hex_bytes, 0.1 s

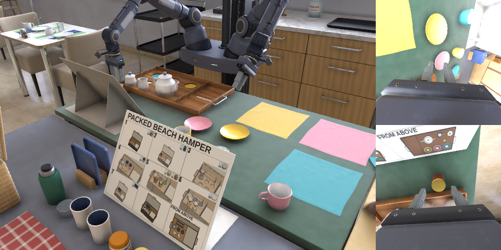R -399 603 1541, 0 100 0, -72 0 70, 65. L 198 544 1239, -47 77 -44, -56 -64 -52, 25. Base. Camera 711, -2 51 86, 100 3 0

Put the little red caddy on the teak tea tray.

7FF7FE82B800800800695800800800800800800C57800800800
